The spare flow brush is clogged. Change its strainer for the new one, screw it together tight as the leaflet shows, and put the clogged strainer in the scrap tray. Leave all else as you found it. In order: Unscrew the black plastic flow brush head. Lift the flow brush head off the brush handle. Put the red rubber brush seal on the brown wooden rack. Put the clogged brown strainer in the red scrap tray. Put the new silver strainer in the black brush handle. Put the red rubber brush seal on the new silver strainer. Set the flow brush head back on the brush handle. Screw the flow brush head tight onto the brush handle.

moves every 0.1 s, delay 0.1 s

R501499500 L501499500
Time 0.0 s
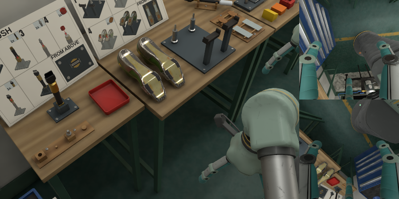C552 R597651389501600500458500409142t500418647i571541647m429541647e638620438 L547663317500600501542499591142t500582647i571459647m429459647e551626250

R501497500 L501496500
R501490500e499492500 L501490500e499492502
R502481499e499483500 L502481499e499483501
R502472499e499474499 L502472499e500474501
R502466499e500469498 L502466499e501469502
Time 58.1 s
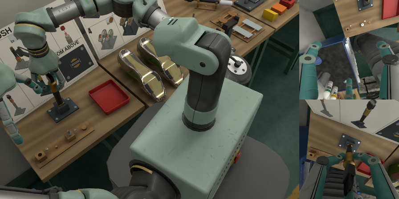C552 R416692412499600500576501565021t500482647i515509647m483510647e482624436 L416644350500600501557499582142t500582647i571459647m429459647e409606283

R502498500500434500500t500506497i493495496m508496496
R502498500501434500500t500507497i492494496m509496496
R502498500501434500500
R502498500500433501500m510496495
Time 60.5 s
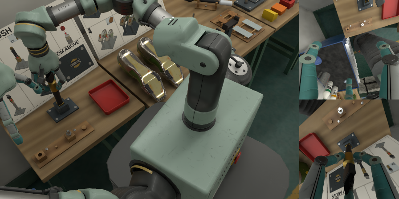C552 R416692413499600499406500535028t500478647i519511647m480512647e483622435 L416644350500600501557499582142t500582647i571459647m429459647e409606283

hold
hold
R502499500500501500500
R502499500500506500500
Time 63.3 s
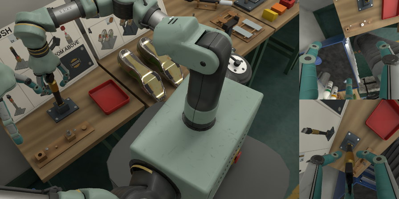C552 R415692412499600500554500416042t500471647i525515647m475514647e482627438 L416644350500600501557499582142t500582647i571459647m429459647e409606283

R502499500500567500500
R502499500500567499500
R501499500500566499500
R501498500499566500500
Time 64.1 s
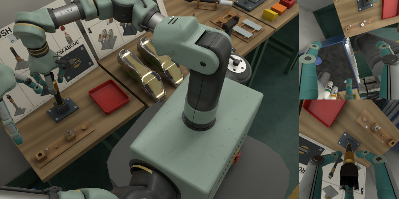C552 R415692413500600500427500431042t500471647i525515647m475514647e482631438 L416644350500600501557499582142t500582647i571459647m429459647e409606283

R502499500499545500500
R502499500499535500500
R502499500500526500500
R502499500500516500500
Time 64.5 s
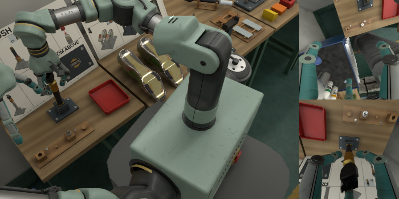C552 R416692413500600499403500474042t500471647i525515647m475514647e482634439 L416644350500600501557499582142t500582647i571459647m429459647e409606283

hold
hold
Rt500505500i495497500m504498500
Rt500506500m504497500
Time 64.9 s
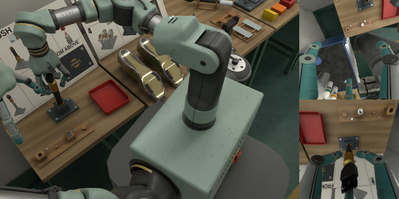C552 R416692413500600499401500484042t500471647i525515647m475514647e482634439 L416644350500600501557499582142t500582647i571459647m429459647e409606283

Rt500506500i495497500m504497500
Rt500506500i495497500m505497500
Rt500506500i495497500m505498500
Rt500506500i495497500m505498500
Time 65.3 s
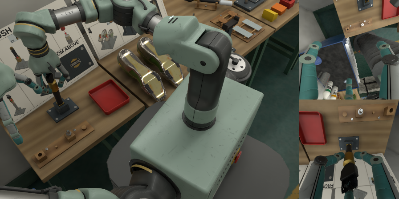C552 R416692413500600499401500484026t500480647i519511647m481511647e482634439 L416644350500600501557499582142t500582647i571459647m429459647e409606283

R501498500t500506500i494497500m505497500
Rt500502499i498498499m501499499
Rt500505497i494496496m505496497
Rt500508496i490494494m509494495
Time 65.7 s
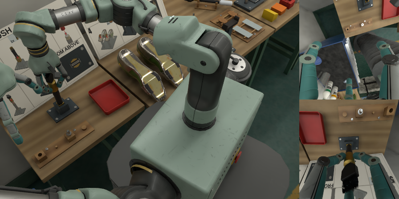C552 R416692413500600499401500484023t500482647i517510647m483510647e481634439 L416644350500600501557499582142t500582647i571459647m429459647e409606283

hold
R502498500i492494496m509495496
hold
Rm508495496
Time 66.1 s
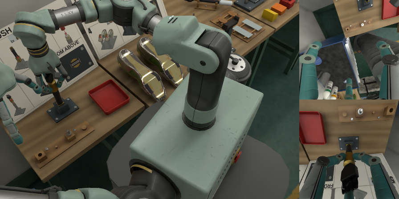C552 R416692413500600499401500484021t500482647i516510647m483510646e481634439 L416644350500600501557499582142t500582647i571459647m429459647e409606283

hold
hold
R502498500500494501500
R502498500500487501500
R502498500500478500500
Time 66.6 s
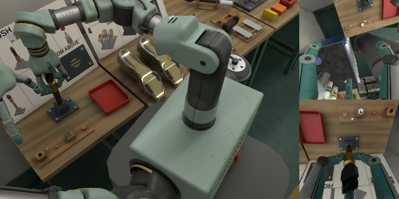C552 R416692413500600499402500481021t500482647i516510647m483510646e482634439 L416644350500600501557499582142t500582647i571459647m429459647e409606283

R501498500500469500500
R501498500501459500500
R501498500500451501500
R502498500500443501500
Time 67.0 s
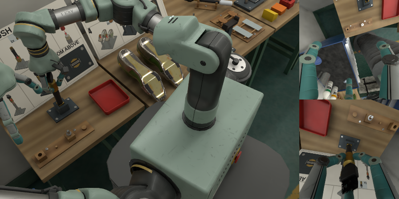C552 R416692413500600500415500448021t500482647i516510647m483509646e482633439 L416644350500600501557499582142t500582647i571459647m429459647e409606283

R502498500500438501500
R502498500501435500500
R501498500501434500500
R501498500501434500500
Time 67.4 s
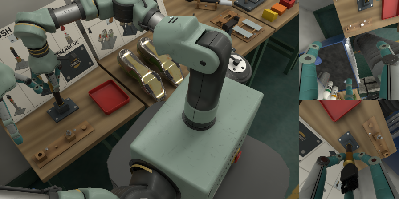C552 R415692413500600500467500405021t500482647i516510647m483509646e482630439 L416644350500600501557499582142t500582647i571459647m429459647e409606283

R501497500500434500500
R502497500500434501500i493493496m508496496
R502497500500433501500
R502498500500433501500
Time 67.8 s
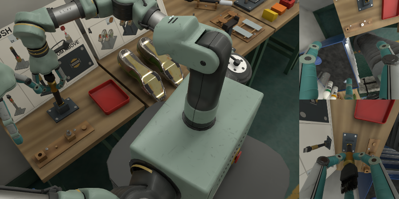C552 R415692413500600500540500408021t500482647i516510647m483510646e482628438 L416644350500600501557499582142t500582647i571459647m429459647e409606283

R502497499500433500500
R502497499500433500500
R502497500500434500500
R502497500500434501500
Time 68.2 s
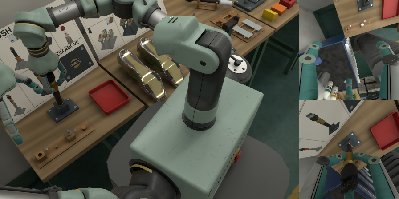C552 R415692412500600500592500460021t500482647i516510647m484510646e482626437 L416644350500600501557499582142t500582647i571459647m429459647e409606283

R502497500500434501500
R502498500500433501500
R502497500501433501500
R501497500501433501500
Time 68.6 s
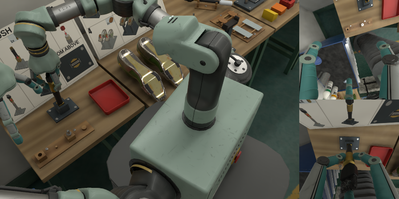C552 R416691412499600500595501533021t500482647i516510647m484510646e482624437 L416644350500600501557499582142t500582647i571459647m429459647e409606283

R501497500501433500500
R501498500500433500500
R502498500500434500500
R502498500500434500500
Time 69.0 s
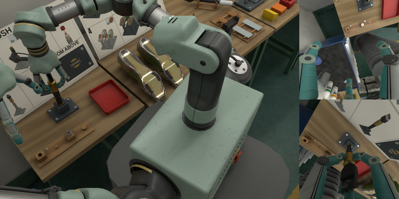C552 R416691412499600500539501592021t500482647i516510647m483510646e482623436 L416644350500600501557499582142t500582647i571459647m429459647e409606283

R502498500500434500500t500508496i494492496
R502497500500433500500
R502497500500434501500
R502497500500436501500
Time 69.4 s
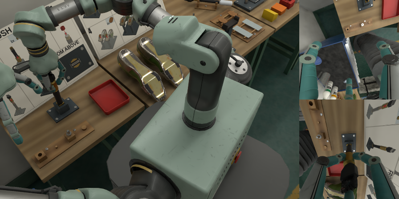C552 R416691413500600499466501594021t500482647i516509647m484510646e482622436 L416644350500600501557499582142t500582647i571459647m429459647e409606283

R502497500500440501500
R502497500500447500500
R502497500500455500500
R502498500500465500500
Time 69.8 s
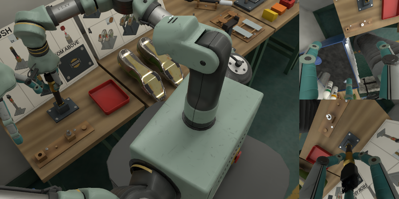C552 R416691413500600499421500561021t500482647i517509647m484510646e483621436 L416644350500600501557499582142t500582647i571459647m429459647e409606283

R502498500500474500500
R502498500500484500500i493494497m507495497
hold
hold
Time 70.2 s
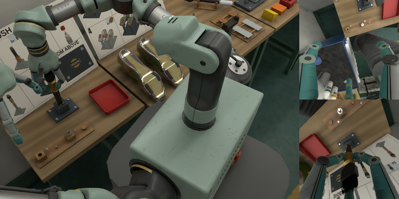C552 R416691413500600499407500537021t500482647i517509647m484510646e483621435 L416644350500600501557499582142t500582647i571459647m429459647e409606283

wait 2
R501498500
R501497500
R502496500
R502495500i492494496m506494497
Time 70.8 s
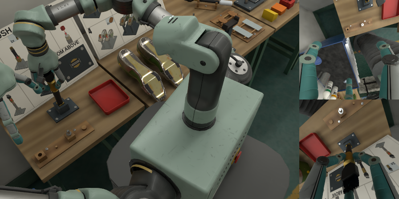C552 R416691413500600499407501535021t500482647i517509647m484510646e482621435 L416644350500600501557499582142t500582647i571459647m429459647e409606283

hold
hold
hold
Ri492499497
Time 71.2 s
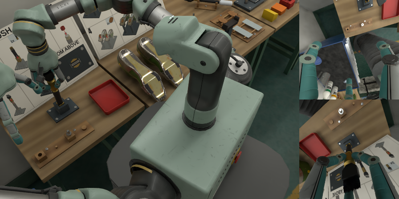C552 R416690413500600499407501536020t500483646i516506646m482510647e483620435 L416644350500600501557499582142t500582647i571459647m429459647e409606283

hold
hold
R502498500
R502496500t500505498i493499497
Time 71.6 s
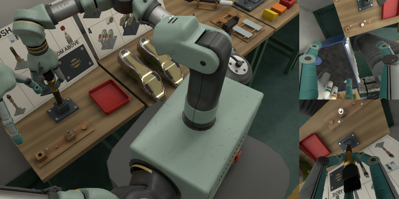C552 R416690413500600499407501536020t500484646i516508646m481510647e482620435 L416644350500600501557499582142t500582647i571459647m429459647e409606283

R502494500
R502493500
R502491500i494500498
R502489500
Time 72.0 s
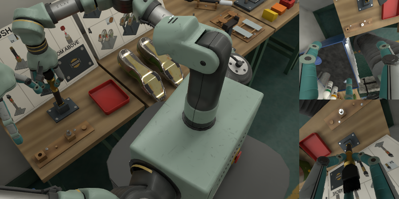C552 R416688413500600499407501536020t500484646i515508646m481509647e483619435 L416644350500600501557499582142t500582647i571459647m429459647e409606283

R502488500
R502487500
R502487500
R502487500t500504499m510495495
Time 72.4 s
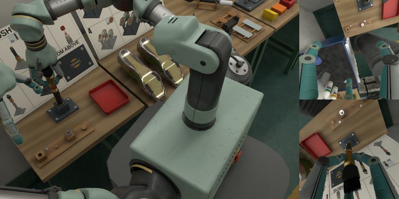C552 R416685413500600499407500536021t500484646i515509646m481509647e483618434 L416644350500600501557499582142t500582647i571459647m429459647e409606283

R502487500
R502488500
R502489500
R502490500
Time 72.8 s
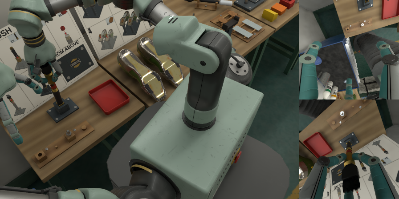C552 R416682413500600499407501535021t500484646i515509646m481510647e484616434 L416644350500600501557499582142t500582647i571459647m429459647e409606283

R502492500
R502494500
Rt499503498i495500498m511496495
hold
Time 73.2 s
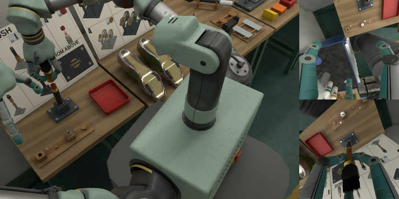C552 R416680413500600499407501536021t500484646i515509646m481510647e484614433 L416644350500600501557499582142t500582647i571459647m429459647e409606283

hold
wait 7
Ri493500498
hold
hold
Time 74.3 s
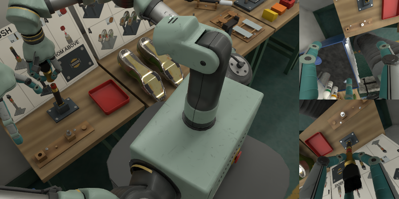C552 R416679413500600499407501536021t500484646i516509647m482511647e484614433 L416644350500600501557499582142t500582647i571459647m429459647e409606283

R505496503 L502499504500498500500t500499500i499501500m501501500
R508494506500501501500 L502500509500496500500t500493502i492505503m508505503
R513491512500503501500 L502502515500492500500t500497500i497502500m503502500
R517489516500504500500 L502503521500489500500t500492502i489506503m511506503
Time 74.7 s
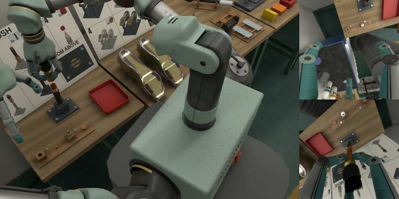C552 R417679413500600499407500536021t500484646i516509647m482511647e485614434 L416644351501600501555499583142t500580647i569460647m431460647e409606284

R522488521500506500500 L502504527500486500500t500481503i475514504m525514504
R527488526500507500500 L501505532500483501500t500496499i497501499m503501499
R531488530500508500500 L502507536500481501500t500497498
R534488533500508500500 L502508539500479500500t500503497i507496496m493496496
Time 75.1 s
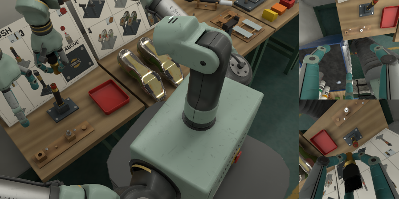C552 R423676420500600499409500541021t500484646i516509647m482511647e491611439 L416645359500600501543499590107t500565650i551470651m449470651e408606292

R536489534500508500500t499502500i493499497 L503509541500478500500t500495500i501500499m499500499
R537490534500509500500 L502510541500477500500t500490501i484510501m516510501
R538491534500509499500 L502511541500477501500t500496499i500500499m500500499
R538492535500509499500 L502512541501477501500t500493499i495503499m505503499
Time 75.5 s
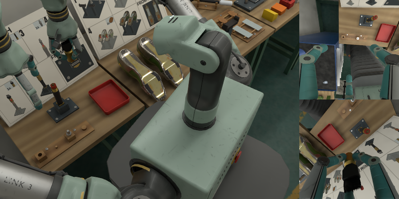C552 R433673431499600499413500549021t500484646i515509646m482510647e502609447 L416648372500600501520499598114t500564648i556468648m444468648e408608304

R537493535500509499500 L501513540501478501500t500494499i495503498m505503498
R536494534501509500500 L501514539501478500500t500493500
R536494533501509500500 L501515539500478500500t500493500i491505500m509505500
R537495533501509500500 L501516538500477500500t500493500i494503500m506503500
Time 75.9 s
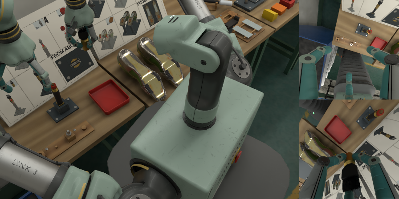C552 R445671442500600499419500558021t500484647i515509646m482510647e515608454 L416653385500600501494499600096t500556647i548472647m452472647e409611317

R537495533500509500500 L501518537500477501500t500494500
R537496533500509500500 L501520536501477501500t500494500i493504500m507504500e509521537
R537496533500509499500 L501523534501478500500t500492500i490506500m510506500
R537496533500508499500 L501525532501478500500t500489500i490506500m510506500
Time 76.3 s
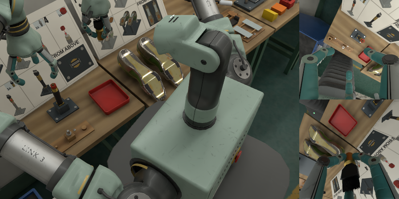C552 R457670454499600499425500566021t500484647i515509646m482510647e528608459 L416659398499600500469500595081t500549647i542476647m458476647e412615329

R535497531500508499500 L501526529500478500500t500488500i491505500m509505500
R532497529500508500500 L501526525500480501500t500491498i489506497m511506497
R528498525501507500500 L501524520500482501500t500481494i476514490m524514490
R524497521501506500500 L501521515501485501500t500495500i496502500m504502500
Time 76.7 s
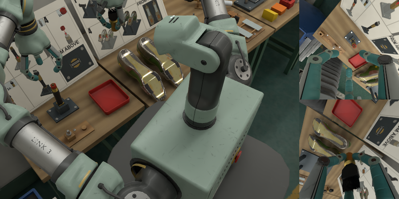C552 R468669465500600499431500573021t500484647i515509646m482510647e539610462 L416668408499600500447500585055t500536647i531482646m469482646e415622339

R519497516 L500517510501488500500i502499503m499499503
R514497511500503499500 L500513506501491500500t500501502i502499503m498499503
R509498506 L500508502t500501501i504498502m496498502
hold
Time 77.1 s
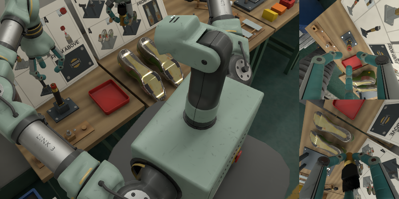C552 R475669471499600500435500576021t500484647i515509646m482510647e545611464 L416674413499600500434499575041t500530646i524486646m476486646e416627343

R502498500501501500500
hold
hold
hold
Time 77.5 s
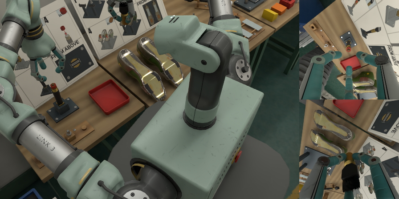C552 R476669473500600500436500577021t500484647i515509646m482510647e546611464 L416675413499600500433499574043t500530646i526485647m474485647e416628343

hold
hold
R499498497 L501498497
R499498496
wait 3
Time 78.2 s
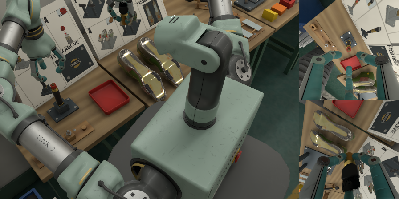C552 R476669472500600500437500577021t500484647i515509646m482510647e546611464 L416675413499600500433499574044t500530646i526485647m474485647e416628343

hold
L500501497i499500500
L500505497m501500500
L500509497t500495499i493504498m507504498
L500513497t500497500i497502500m503502500
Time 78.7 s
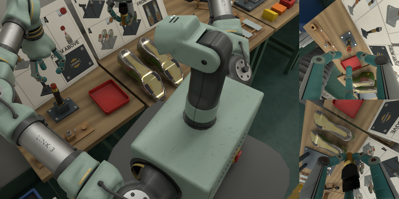C552 R476669472500600500437500577021t500484647i515509646m482510647e546611464 L416676413499600500433499574043t500530646i525485647m475485647e416628343

L499517498t500493498i491505497m509505497
L499521498t500485494i482511491m518511491
L500523498t500499500i498502500m502502500
L500523498t500493498i491505496m509505496
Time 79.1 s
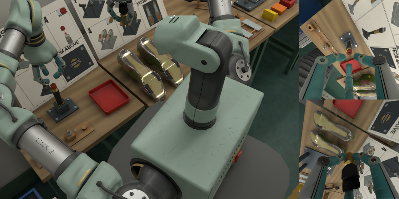C552 R476669472500600500437500577021t500484647i515509646m482510647e546611464 L415682413499600500433499574015t500518643i512493642m488493642e415632343

L500521498t500505504i509495505m491495505
L500518498t500500501i499500501m501500501
L500514498t500504503i507496504m493496504
L500510498
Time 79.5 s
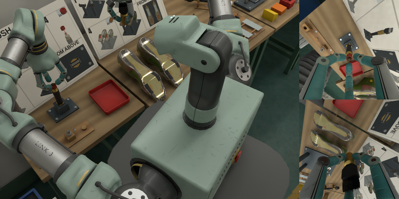C552 R476669472500600500437500577021t500484647i515509646m482510647e546611464 L415689413499600500433499574021t500520645i515491645m485491645e413637342

hold
hold
hold
hold
Lt500494500i496502500m504502500
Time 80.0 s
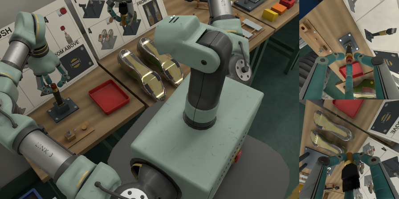C552 R476669472500600500437500577021t500484647i515509646m482510647e546611464 L415691413499600500433499574028t500522647i519489646m481489646e413639342

hold
Lt500494500
Lt500494500i496502500m504502500
Lt500494500i496502500m504502500
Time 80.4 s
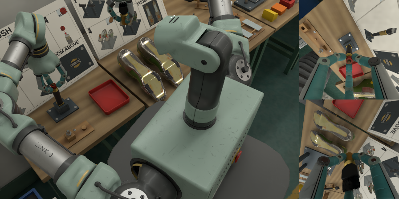C552 R476669472500600500437500577021t500484647i515509646m482510647e546611464 L415691413499600500433499574017t500515647i515491646m485491646e413639342

Lt500494500i496502500m504502500
Lt500498499i498501499m502502499
Lt500495497i494504497m506504497
Lm506504496
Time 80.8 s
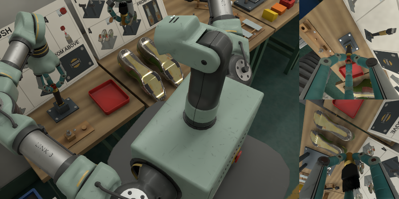C552 R476669472500600500437500577021t500484647i515509646m482510647e546611464 L415691413499600500433499574015t500513648i513492647m486491647e413639342

hold
L501499499i495503497
hold
hold
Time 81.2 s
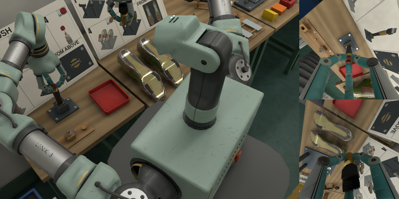C552 R476669472500600500437500577021t500484647i515509646m482510647e546611464 L415691413499600500433499574013t500513647i513492646m486492646e413639342

hold
L501498498
L501497498
L501495498
L500493498
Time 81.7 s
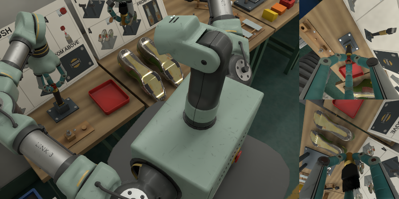C552 R476669472500600500437500577021t500484647i515509646m482510647e546611464 L415691413499600500433499574013t500513647i513492646m486492646e413639342

L500492498
L501490498
L501489498
L501487498
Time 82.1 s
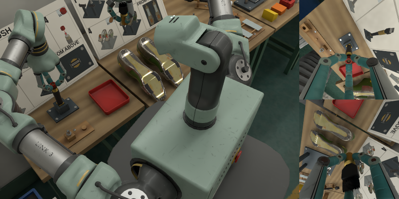C552 R476669472500600500437500577021t500484647i515509646m482510647e546611464 L415689413499600500433499574013t500513647i513492646m486492646e413638342

L501487498
L501487498
L500488498
L500489498
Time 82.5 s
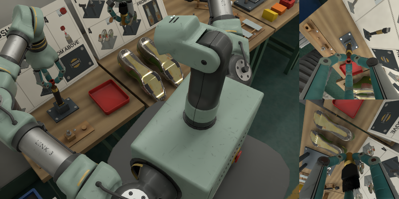C552 R476669472500600500437500577021t500484647i515509646m482510647e546611464 L415685413499600500433499574013t500513647i513492646m486492646e414635342

L501492498
L501495498
Li495502498
hold
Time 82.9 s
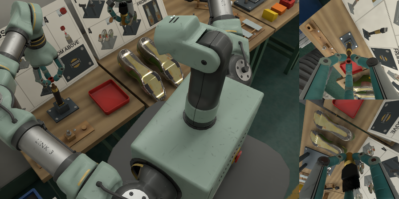C552 R476669472500600500437500577021t500484647i515509646m482510647e546611464 L415683413499600500433499574013t500513647i513492646m486492646e414633342

hold
L500498494e499505499
L501497488
L501497480
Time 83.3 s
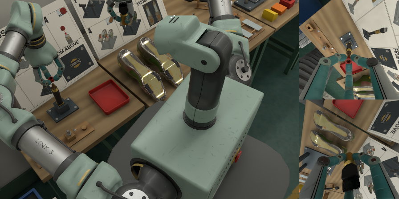C552 R476669472500600500437500577021t500484647i515509646m482510647e546611464 L415683412499600500433499574013t500513647i513492646m486492646e414633342

L501497473
L501498464
L501500458
L502503453
